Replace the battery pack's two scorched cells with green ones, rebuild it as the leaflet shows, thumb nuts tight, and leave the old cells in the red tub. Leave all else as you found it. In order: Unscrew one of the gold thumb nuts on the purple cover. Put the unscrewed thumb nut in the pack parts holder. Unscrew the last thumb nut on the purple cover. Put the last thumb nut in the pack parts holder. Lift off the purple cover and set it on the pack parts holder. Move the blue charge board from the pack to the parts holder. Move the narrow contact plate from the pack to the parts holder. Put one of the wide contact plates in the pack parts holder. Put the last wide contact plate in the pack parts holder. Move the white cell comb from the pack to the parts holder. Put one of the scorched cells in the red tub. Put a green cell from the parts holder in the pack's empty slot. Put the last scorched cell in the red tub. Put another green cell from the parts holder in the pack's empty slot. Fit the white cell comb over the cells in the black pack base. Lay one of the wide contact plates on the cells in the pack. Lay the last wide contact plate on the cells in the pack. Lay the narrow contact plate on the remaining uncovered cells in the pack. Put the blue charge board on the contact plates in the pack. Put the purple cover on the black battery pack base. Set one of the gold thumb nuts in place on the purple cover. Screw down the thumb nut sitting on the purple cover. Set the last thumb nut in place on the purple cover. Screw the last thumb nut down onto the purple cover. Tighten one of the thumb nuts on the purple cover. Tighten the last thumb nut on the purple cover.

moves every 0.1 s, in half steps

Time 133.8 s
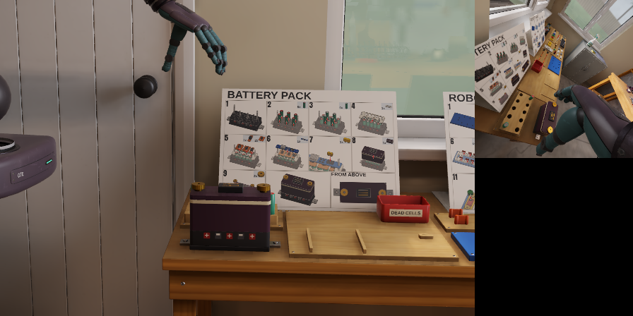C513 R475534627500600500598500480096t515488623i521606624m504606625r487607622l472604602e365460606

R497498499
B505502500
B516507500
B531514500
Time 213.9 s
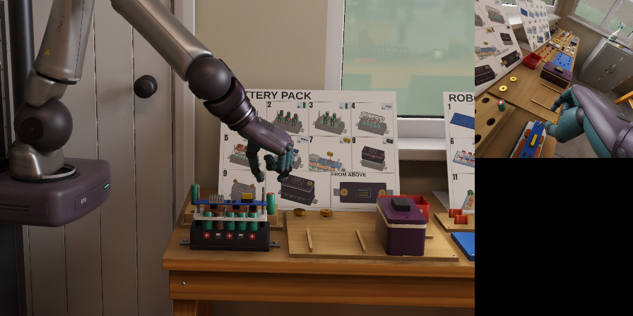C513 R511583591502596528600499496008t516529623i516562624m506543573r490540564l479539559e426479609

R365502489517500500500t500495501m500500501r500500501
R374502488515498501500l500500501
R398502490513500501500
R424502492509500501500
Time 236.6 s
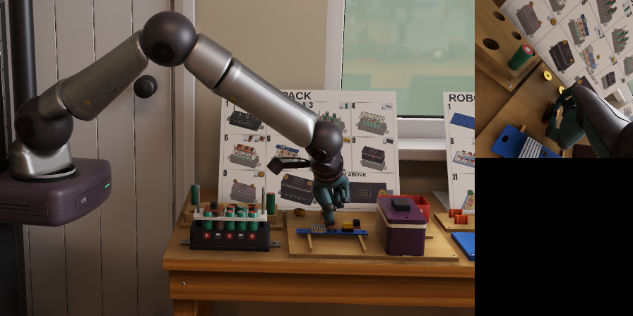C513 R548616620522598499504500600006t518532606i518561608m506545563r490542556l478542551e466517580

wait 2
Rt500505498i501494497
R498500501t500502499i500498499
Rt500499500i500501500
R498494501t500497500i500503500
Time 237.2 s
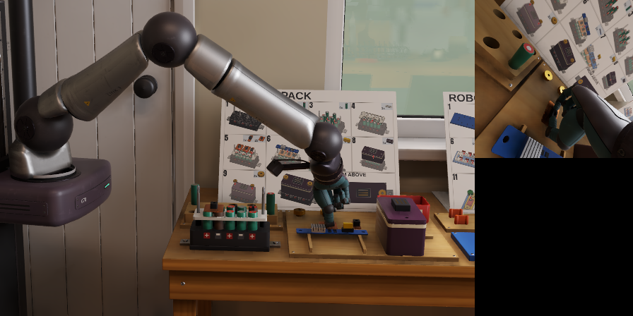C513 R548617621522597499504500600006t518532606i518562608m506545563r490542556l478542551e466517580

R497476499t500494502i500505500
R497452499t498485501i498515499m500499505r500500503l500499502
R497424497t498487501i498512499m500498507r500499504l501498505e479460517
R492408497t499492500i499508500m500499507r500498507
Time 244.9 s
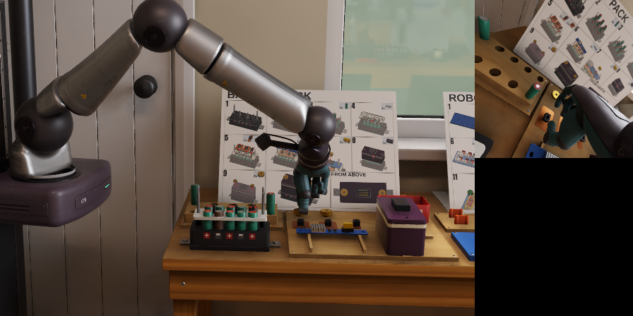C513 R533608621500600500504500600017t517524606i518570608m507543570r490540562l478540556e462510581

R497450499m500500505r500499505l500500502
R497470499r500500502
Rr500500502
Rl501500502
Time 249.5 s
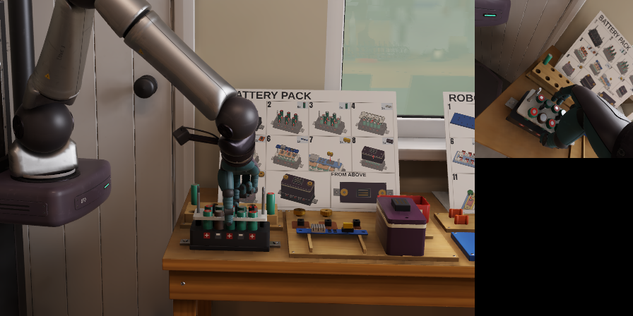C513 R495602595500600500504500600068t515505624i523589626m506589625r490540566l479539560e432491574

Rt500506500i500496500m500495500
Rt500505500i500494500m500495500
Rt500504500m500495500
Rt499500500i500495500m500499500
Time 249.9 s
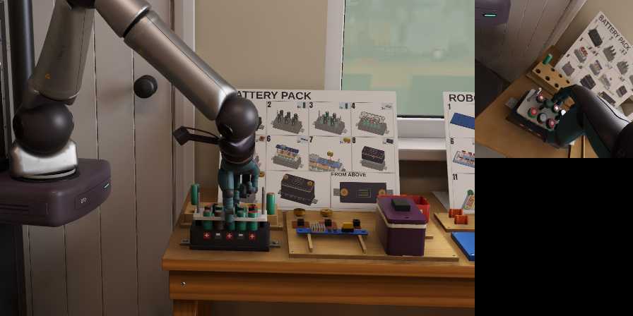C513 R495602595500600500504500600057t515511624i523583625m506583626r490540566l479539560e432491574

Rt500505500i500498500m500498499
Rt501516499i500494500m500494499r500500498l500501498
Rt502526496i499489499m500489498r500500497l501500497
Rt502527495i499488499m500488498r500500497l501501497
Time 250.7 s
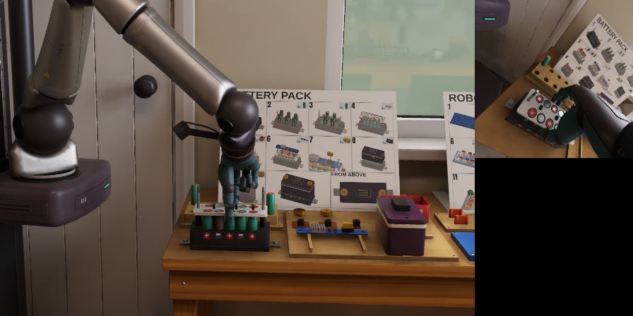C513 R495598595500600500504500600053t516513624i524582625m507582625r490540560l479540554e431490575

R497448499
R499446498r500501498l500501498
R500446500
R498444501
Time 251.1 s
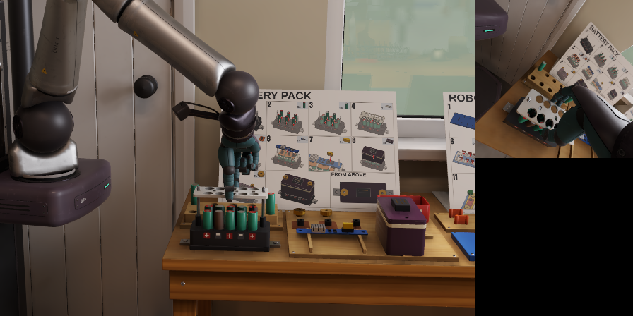C513 R495590595500600500504500600053t516513624i524582625m507582625r490541558l479541552e427487579

R498446501r499501498l500501499
R498446501
R502446499
R512450498r500502499
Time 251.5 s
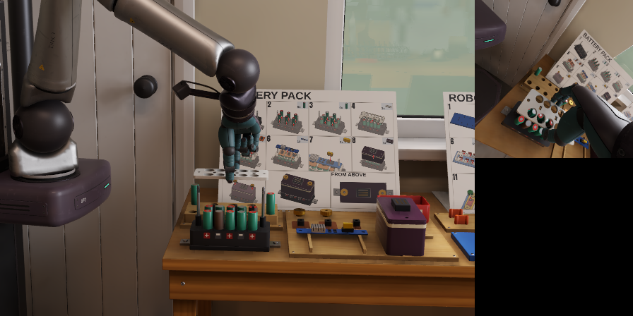C513 R495581595500600500504500600053t516513624i524582625m507582625r490542556l478542551e424484582

R528458494
R555476488
R578496481
R602512474
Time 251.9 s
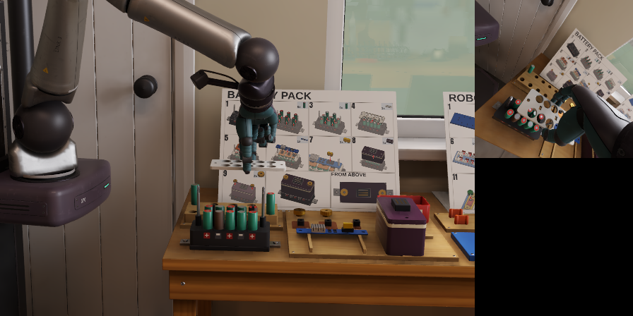C513 R505576592500600500504500600053t516513624i524582625m507582625r490543556l478542551e428486580

R614520474
R620526472
R618536473
R608554474
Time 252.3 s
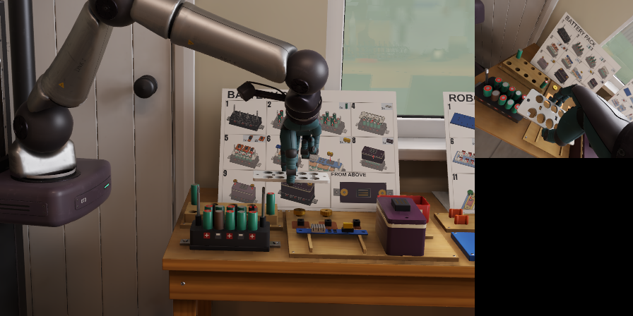C513 R526581588499600501504499600053t516513624i524582625m507582625r490543556l478542551e445499574

R597572478
R585590481
R575600482
R557604487
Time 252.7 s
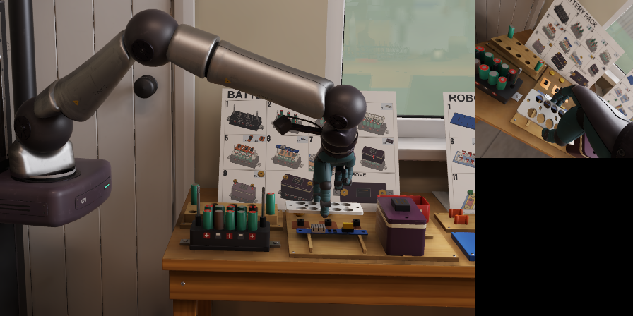C513 R541597584499600501504499600053t516513624i524582625m507582625r490543556l478542551e460516571

R540600491
R521584494
R508562499
R502536499
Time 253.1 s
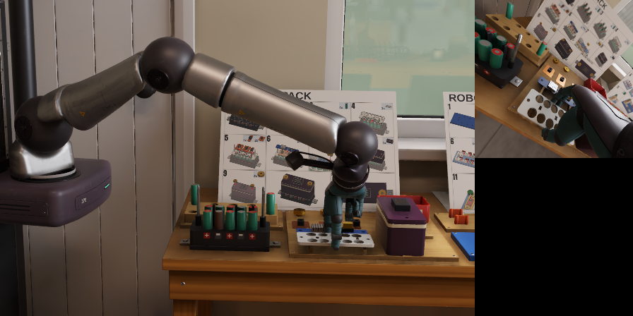C513 R545611583499600500504500600053t516513624i524582625m507582625r490543556l478542551e467527570

hold
R498502501499500498500
hold
hold
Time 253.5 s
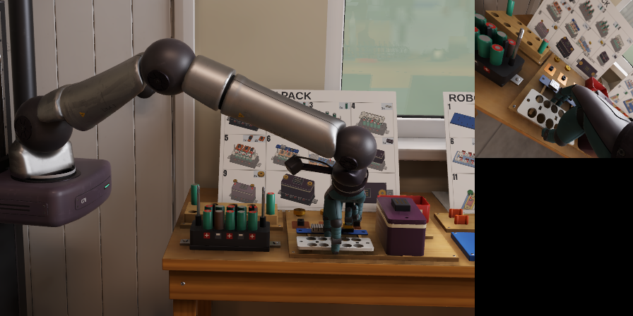C513 R545612583500600500504500600054t515513624i523582625m506582625r490543556l478542551e467528570

R497500499t501521496i499490499m499490498
Rt500507500i500497500m500497500
Rt500499500i500501500m500501500
R498496501t500497500i500503500m500503500
R498486501t500496500i500505500m500505500
R498474501t500490500i500509500m500509500r500498504l501498503
R498466501t500493500i500505500m500505500l500499503
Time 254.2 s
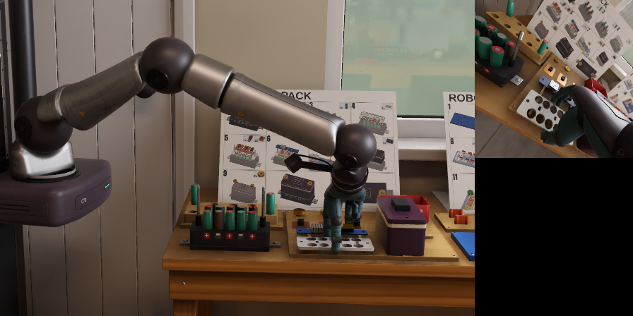C513 R545611583500600500504500600066t515507625i524588625m506588625r490543557l478541552e467527570

R498466501r500498507l500498505
Ri500499500m500499500r500500504l500499503
R498488501r500500504l500500503
Rt500501500r500500502l500500502
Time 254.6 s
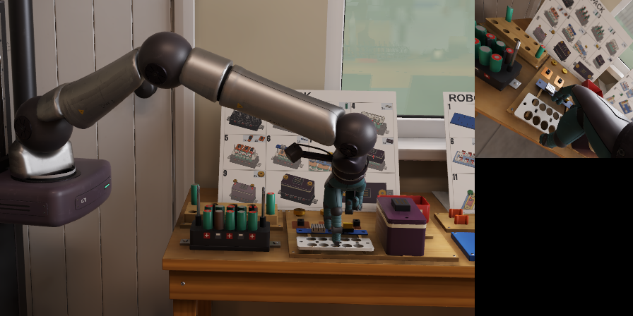C513 R545606583500600500504500600072t515503625i524590625m506590625r490541563l478540557e466525570

Rr500500502
Rr500500502l501500501
hold
Rt500498500i499502501m500495499
Rt500493500i497508500m499478491
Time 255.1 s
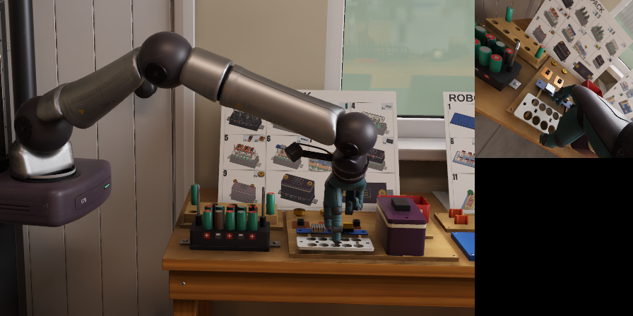C513 R545606583500600500504500600071t515503625i523592626m506586625r490541566l479540559e466525570

Rt500488499i494512499m499458469l500499501
Rt500487499i493512498m500463456r500499500
Rm501480462
Rt500496499
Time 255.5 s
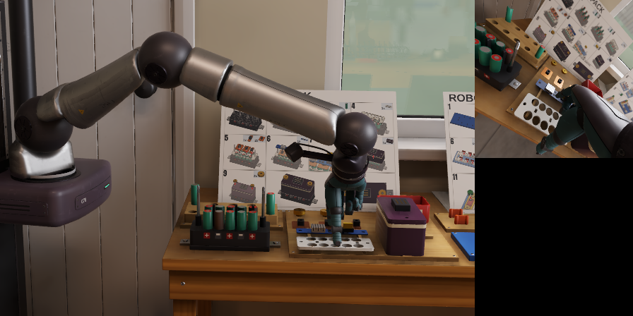C513 R545606583500600500504500600071t515489623i516605624m506544581r490540566l479539559e466525570

Rm500499493
hold
R496496500t500510501i500495501
R482486503500506500500t500517501i500489501
R463474503500512500500t500515501i500486501
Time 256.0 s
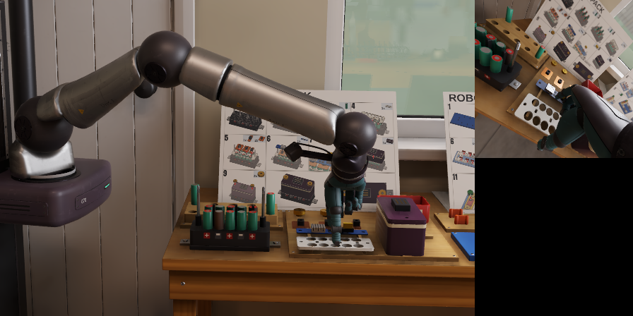C513 R544606583500600500504500600058t515498624i516599625m506543574r490540566l479539559e465524570

R435454510500518500500t500513500i500487500e438412500
R414440511500524500500t500514500i500487500
R399428515500528500500t500514500i500487500
R392426513500532500500t500512500i500487500
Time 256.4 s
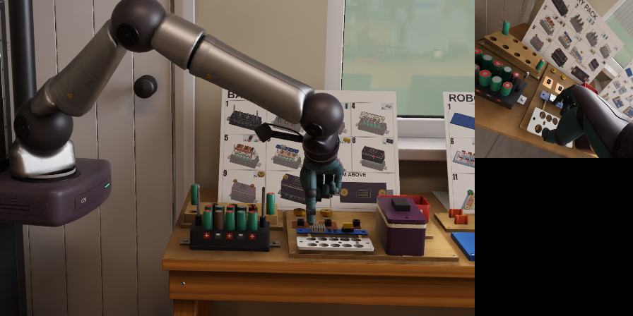C513 R532597585500600500518500598032t515515624i516581625m506543574r490540566l479539559e452507571

R390424516500532500500t500509500i500488500
R390428514500534500500t500508500i500489500
R386444515500534500500t500500499i500497500
R380468517501534502500t501510498i501489498m500500498r500501498l500500498
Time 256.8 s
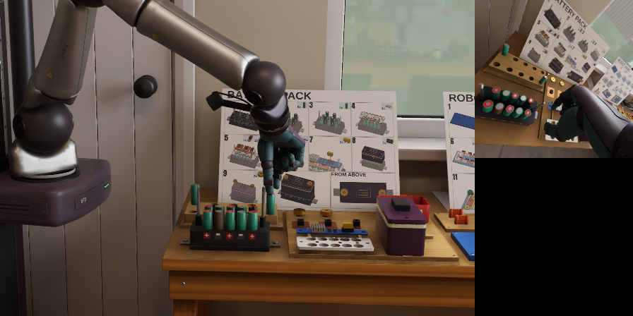C513 R513585588501600499537500593016t515525624i516569625m506543574r490540566l479539559e431489577

R382502517501532502500t500501500i500498500m501500500r500501500l501500500
R390526516501530502500t501510498i501490497m500500499r500500499l500500499
R411536512500526500500t499499501i499502501m500500501r500500501l500500501
R433530508500520500500t500506499i500495499m500501500r500500499l500501500
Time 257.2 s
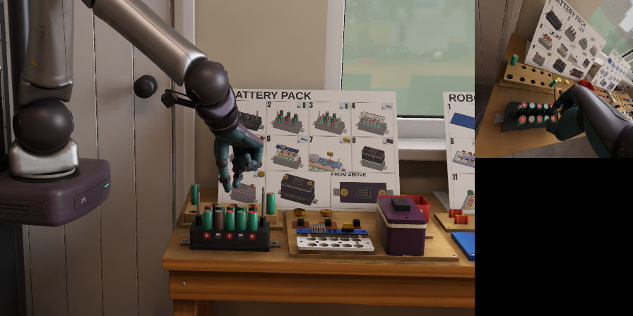C513 R494587590500600500553500585006t516532623i516561624m506543573r490540565l479539559e417481586

R459518505500512500500t499496501i499505501m500500501r500500501l500500501
Ri499503501m500500501
hold
hold
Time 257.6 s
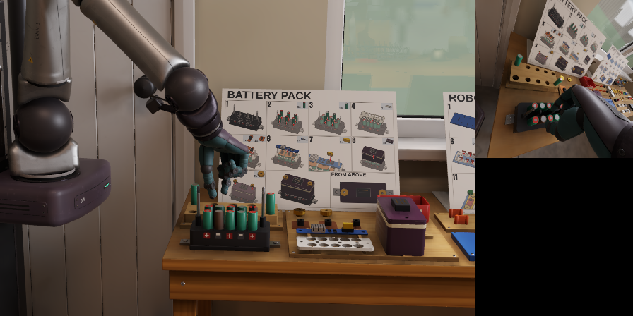C513 R489589591500600499558500582012t515528624i515566626m506543574r490540566l478539560e414479589

hold
R498526501
R498550501
R497562499
R499554498
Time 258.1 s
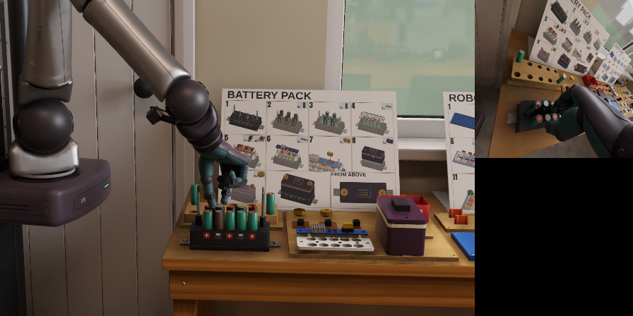C513 R489596591500600500558500582012t515528624i515566626m506543574r490540566l478539560e417482584

R498534501
hold
hold
R498500501
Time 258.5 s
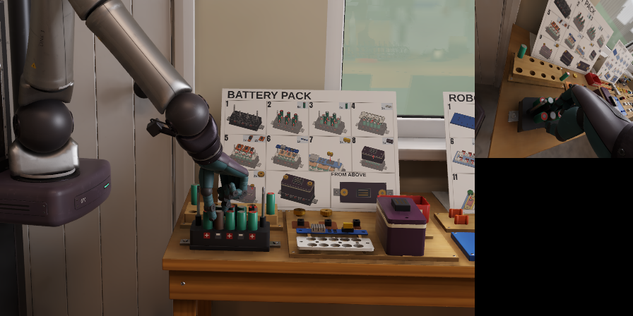C513 R489600591500600500558500582012t515528624i515566626m506543574r490540566l478539560e419483581

hold
Rt500504500i500494500
hold
Rt500504501i501494500
Rt500501500i500498499
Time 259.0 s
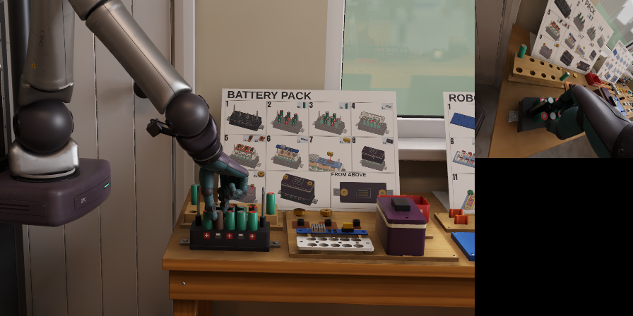C513 R489600591500600500558500582007t515530625i515562626m506543574r490540566l478539560e419483581

Rt500504499i501493498m500500499
Rt501510497i502488496m500500497r500500497l501501498
R498496501t502514495i503485495
R497478499m500500497r500500497l501501497
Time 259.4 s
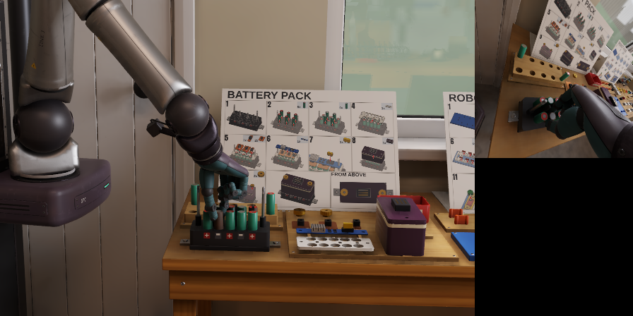C513 R489600591500600500558500582005t515531624i516560625m506544572r490540564l479540558e419483581

R497456499t501514496i502485495m500500497r500500497
R497436499m500500497r500500497l500500498
R498424501m500500497r500500497l500500498
R498420501t501509497i501490497m500500497r500500497l500500498
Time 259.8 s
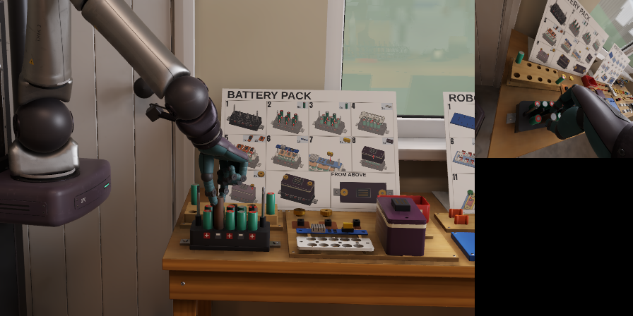C513 R489593591500600499558500582005t515532624i516559625m506544569r490540561l479540555e415480587

R498418501t501506498i501494498m500500497l500501498
R498418501m500500497r500501498l500501498
R501418502m500501498
R515424507501498497500r499502499
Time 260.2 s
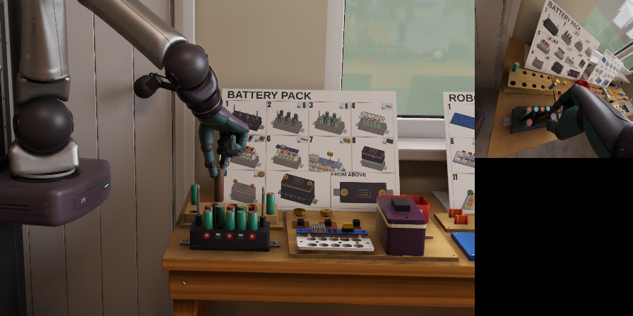C513 R489577591500600499558500582006t515531624i516559625m507544565r490541558l478541553e409477596

R534436515500496494500
R563460530495492487500
R588484541492490484500
R606502550490488480500
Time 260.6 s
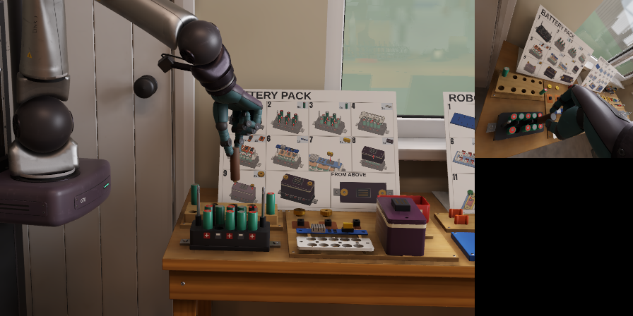C513 R498569595506600497555499584006t515531624i516559625m507545564r490542557l478541552e410477597

R613510551492488479500m500500501
R614514553491486476500t501509498i501492498m499500500
R614516553490486474500t501510497i501490497m500500499r500500499l500500499
R614518553490486474500t501511497i501489496r500501499
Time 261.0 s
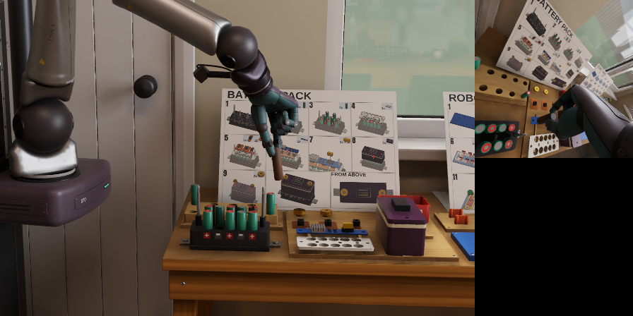C513 R519571604519598493547497588005t515532624i516560626m506545564r490542557l478541552e421481590

R613520551490486474500t501512497i502487496m500500499
R613520551490486474500t501514496i502486495m500500499l500501499
R613520551488486475500r500500499
R613520551488486475500
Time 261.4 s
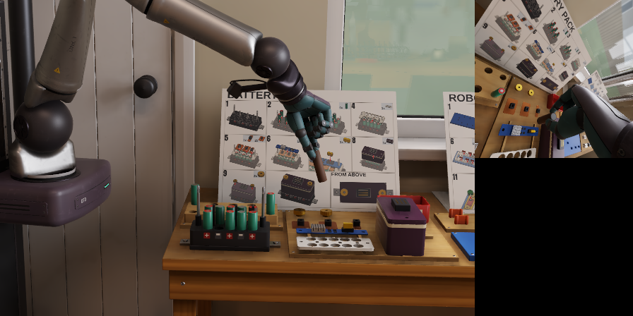C513 R539575613533594489539496592005t515532624i516559626m507545563r490543556l478542551e435487586

R613520551489488476500
R613522551491488476500
R613526549490486474500
R613532549490486474500
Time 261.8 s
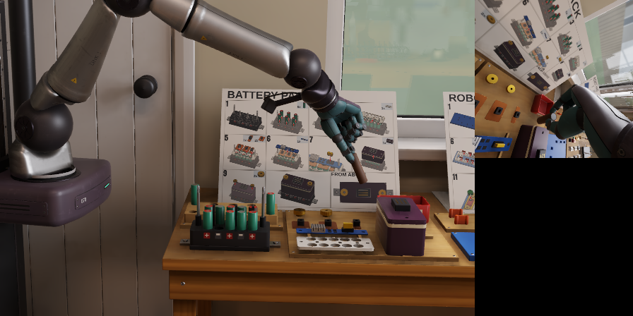C513 R557578621545589487533497594005t515532624i516559625m507545563r490543556l478542551e451497586

R612536547489486476500
R608538547490488478500
R600538544492488478500
R576540531494492483500
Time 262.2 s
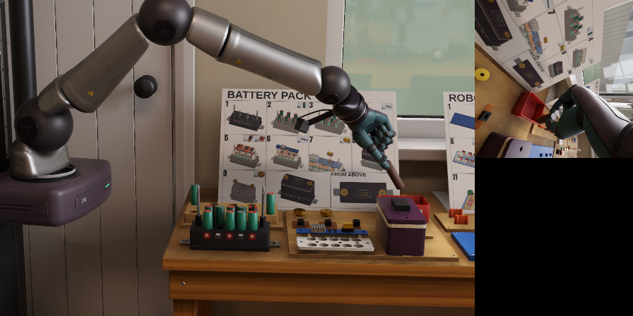C513 R579585630558580486524499597005t515532624i516559625m507545563r490543556l478542551e465509590

R550538520495494487500
R524526508
Rt501511497i502488496
Rt501507498i501493498
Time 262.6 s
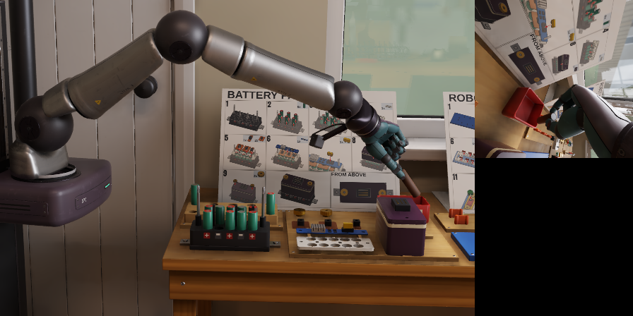C513 R586590633563577486521500598005t515532624i516559625m507545563r490543556l478542551e471516591

Rt501506498i501494498r500500501l501499501
Rm500500501
hold
Rt500506499m500500502r500500501
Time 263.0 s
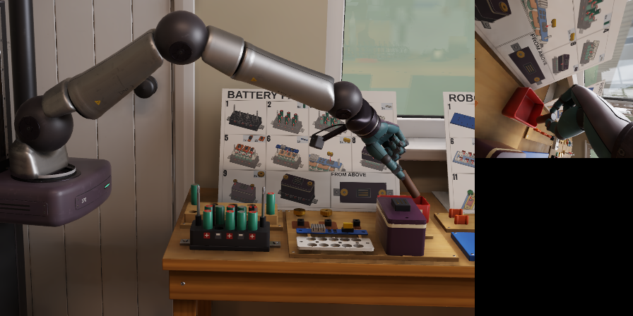C513 R586590633563577486521500598006t516531624i516560626m507545564r490543557l478541552e471517591

hold
hold
hold
R497512499
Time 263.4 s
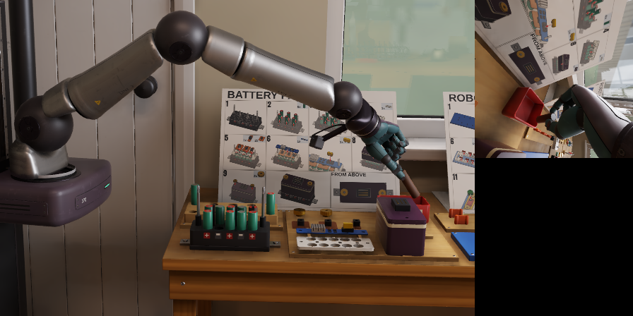C513 R586590633563577486521500598006t516531624i516559625m507545565r490543557l478541552e471517591

R498530501
R498544501
R500546500
R499542498e513524499
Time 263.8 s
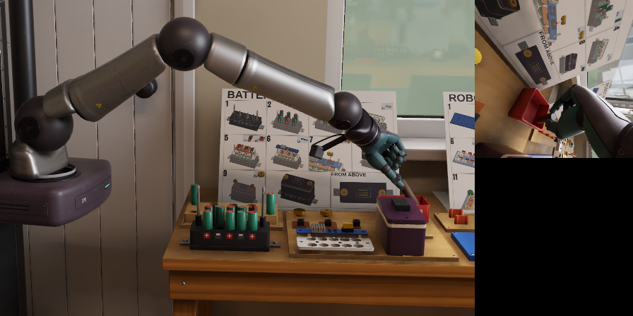C513 R586596633563577486521500598006t516531624i516559625m507545565r490543557l478541552e472520590

R499536498
R497522499
hold
hold
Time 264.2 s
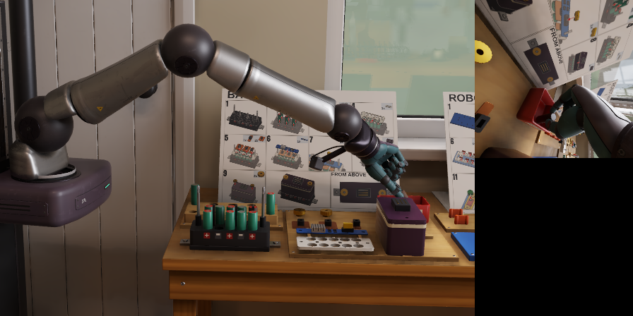C513 R586601633563577486521500598006t516531624i516559625m507545565r490543557l478541552e474522590

R497498499
hold
Rt500505499i501495499l500500501
Rt500502500i500498500l500500501
R497500499t500499500i500501500l500500499
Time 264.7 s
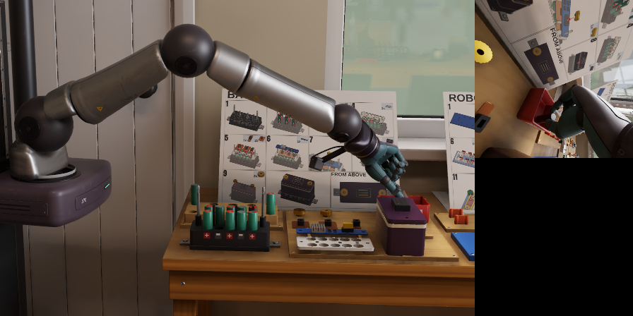C513 R586601633563577486521500598006t516531624i516560626m507545565r490543558l478541552e474522590

R497498499t500497500i499503500l500500499
R497494499t500495500i499505500
R497474499t500485500i500516500m500499503r500500502l500500501
R496450500t500488500m500499505r500498506l501498506
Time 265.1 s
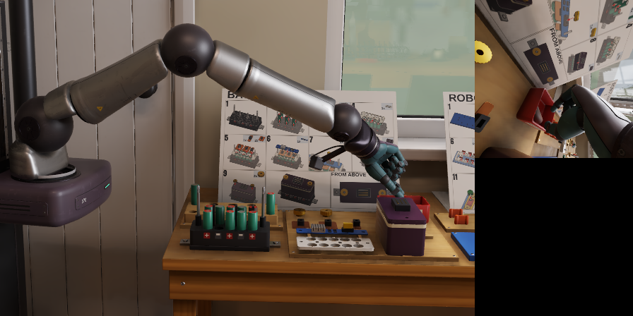C513 R586601633563577486521500598013t515527625i515564626m507545565r490543558l478541552e473522590

R487424501t500493500m500501504
R473416502501500502500m500500505r500500503l500500502
R441434503504504509500m500499504r500500502l500500502
R410462506508510516500r500500502
